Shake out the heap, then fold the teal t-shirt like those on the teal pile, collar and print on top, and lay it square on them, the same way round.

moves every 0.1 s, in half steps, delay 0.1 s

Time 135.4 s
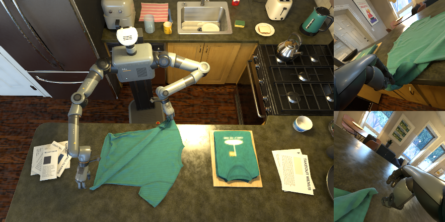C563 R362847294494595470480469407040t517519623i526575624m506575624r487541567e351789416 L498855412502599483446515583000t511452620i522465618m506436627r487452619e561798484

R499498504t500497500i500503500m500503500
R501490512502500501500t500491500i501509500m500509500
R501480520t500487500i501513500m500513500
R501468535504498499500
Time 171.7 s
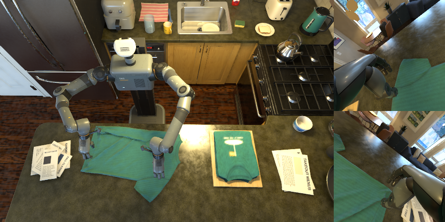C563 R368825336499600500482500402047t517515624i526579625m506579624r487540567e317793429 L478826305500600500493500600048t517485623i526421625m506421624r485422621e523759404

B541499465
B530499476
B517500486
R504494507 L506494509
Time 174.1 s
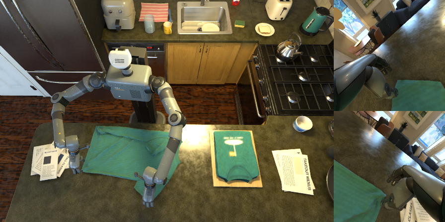C563 R350847320500600501484501401052t517513624i527581625m506581625r487540567e312802423 L466847272500600501510499600051t517487623i527420625m506419624r484419621e511775370

R499556498 L499554498
R500542500 L500542500
R500528500e503518505 L500528500
R501514502 L499514502
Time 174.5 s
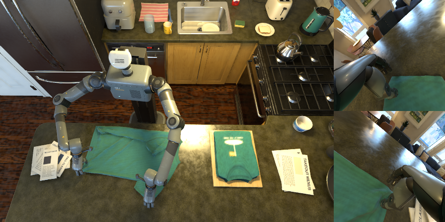C563 R350859320500600501484501401052t517512624i527581625m506581625r487540567e313806423 L466859271500600500510500600051t517487623i527420625m506419624r484419621e509781369

hold
hold
hold
L502500499
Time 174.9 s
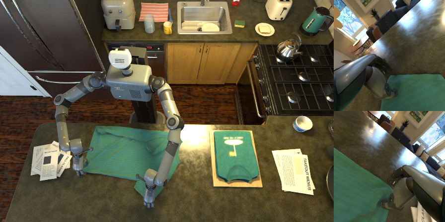C563 R350861320500600500484500401052t517512624i527581625m506581625r487540567e313808423 L466861272500600500510500600051t517487623i527420625m506419624r484419621e508782369

hold
R500502500 L500502500
R500506500 L500506500
R500510500 L500510500
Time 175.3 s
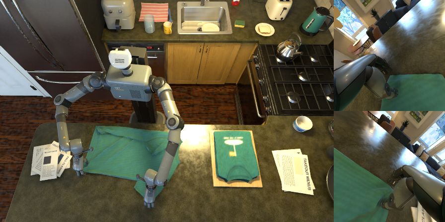C563 R350862320500600500484500401052t517512624i527581625m506581625r487540567e313808423 L466861272500600500510500600051t517487623i527420625m506419624r484419621e508782369

R500512500 L500512500
R502510499 L500512500
R502510499 L500512500
R500510500 L498510501
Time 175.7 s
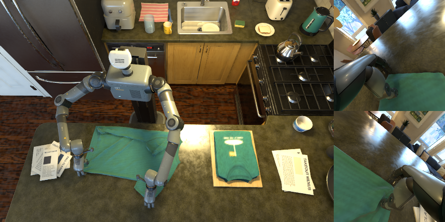C563 R350864320500600500484500401052t517512624i527581625m506581625r487540567e314809423 L466864271500600500510500600051t517487623i527420625m506419624r484419621e508784369

R500512500 L498510501
R500500500 L500500500
hold
Lt500501501
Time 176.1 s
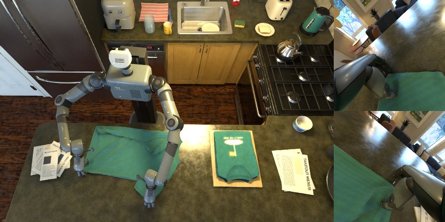C563 R350865320500600501484501401052t517512624i527581625m506581625r487540567e314809423 L466865272500600500510500600052t517487623i527420625m506419624r484419621e507785369

hold
Rt500501500
hold
Lt501500500
R500502500 L500502500
R500504500t500501500 L500504500
R500506500 L500506500
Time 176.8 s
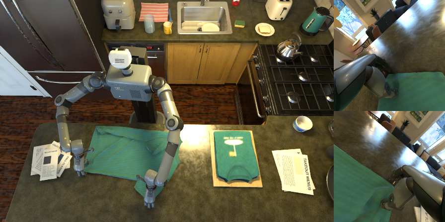C563 R350865320500600500484500401052t517512624i527581625m506581625r487540567e314809423 L466865272500600500510500600052t517488624i527420625m506419624r484419621e507784369

R500508500 L500508500t500499499
hold
hold
hold
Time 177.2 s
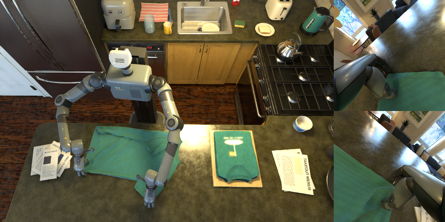C563 R350865320500600500484500401052t516513624i527581625m506581625r487540567e314809423 L466865272500600500510500600052t517487623i527420625m506419624r484419621e507785368

Rt501502500i500498500m500498500 Lt500498500i500502500m500501500r500502500
Rt500505500i500495500m500495500 Lt500495500i500505500m500505500r500505500
Lt500495501
Ri499494500m500495500 Lt500495501i500505500m500505500r500505500
R498510499t501505500i499494500m500495500 Lt500495500i500505500m500504500r500505500
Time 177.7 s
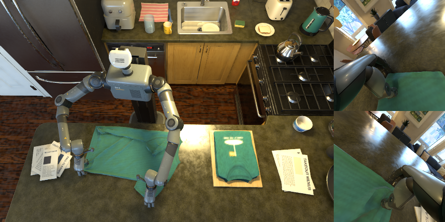C563 R350865320500600501484501401046t516514624i526576625m506577624r487540567e314809423 L466865272500600500510500600045t516485623i526424625m506424624r485423621e507785369

Ri499494500m500495500 L501508498i500505500m500504500
Ri499494500m500495500 Lt501495500i500505500m500504500r500504500
Rt500505500i499493500m500495500 L501510498t501496500i500505500m500504500r500504500
Rt500505500i499493499m500495500 Lt501495500i500505500m500504500r500504500
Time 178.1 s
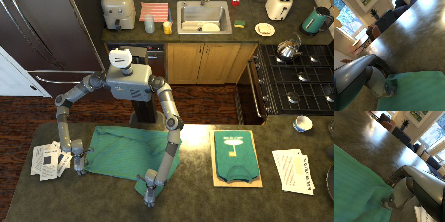C563 R350865320500600501484501401038t517515624i525569625m506570625r487540567e314809423 L466865272500600500510500600036t516482623i526430625m506429624r485429621e507785369

Rt500506500i499493499m500495500 Li500505500m500504500r500504500
R499510496t500506500i499494500m500495500 Lt500495500i500505500m500504500r500504500
Rt500507500m500495500 Lt500495500i500505500m500504500r500504500
Rt501507500i500495500m500495500 Lt500494500i500505500m500504500r500504500
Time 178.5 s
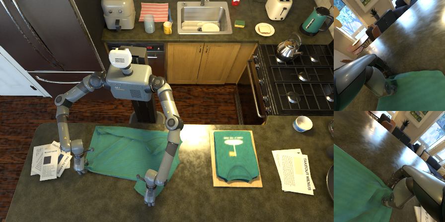C563 R350865320500600501484501401027t516518624i525560625m506564625r487540567e314810423 L466865272500600500510500600028t516479624i525436625m506434624r486434621e507785369

Rt501507500i499494500m500495500 Lt501494500i500505500m500504500r500504500
Rt501508500i499494500m500495500 Lt501494500i500505500m500504500r500504500
Rt501509500i499494500m500495500 Lt501493500i499505500m500504500r500504500
R499510496t501509500i499493499m500495500 Lt501493500i499506500m500504500r500504500
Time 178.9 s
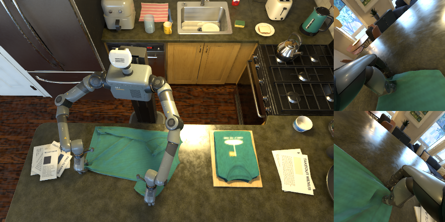C563 R350865320500600501484501401016t516523624i524554625m506558625r487540567e314809423 L466865272500600500510500600019t516475624i524442625m506439624r486439621e507785369

Rt500509500m500495500 L499512496t500493500i499506500m500505501r500504500
Rt500509499m500494500 Lt500492499i499506499m500505500r500504500
Rt500504499m500494500 Lt501492500i499506499m500505500r500504500
R498510499t501505499 L501510496t501492500m500506500r500504500
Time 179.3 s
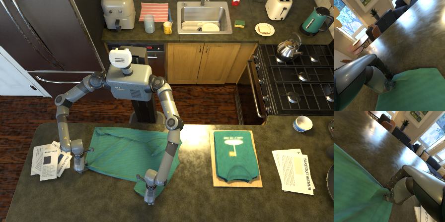C563 R350865320500600500484500401005t516529625i524550625m506552625r487540567e314809423 L466865272500600500510500600006t516469624i524450625m506444625r487444621e507785368

Rt501510498i500496499m500498498r500500499 Lt501498500m500505500r500504500
Rt502514497i500494498m500497497r500500497 Lt501499499m500506499r500504500
Rt502515496i499493497 Lt501491498m500501499r501506500
Rm500496498r500500497 Lt501487497i500504499m500501499
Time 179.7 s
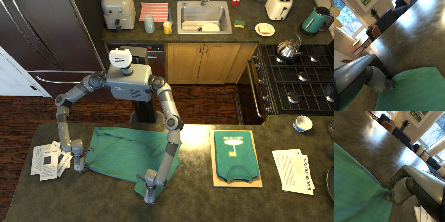C563 R350865320500600500484500401002t516532624i524549625m506551625r487541565e314809423 L466865272500600500510500600002t516468624i524451624m506450625r487449621e507785368

Rr500500497 Lt502484496i500505498m500501498
Rr500500497
Rt502515496i499492497m500494497r500500497 Lt502483495i499508497m500503498
Rt504527490i499486494m500489493r500500497 Lt504472489i499514494m500507497
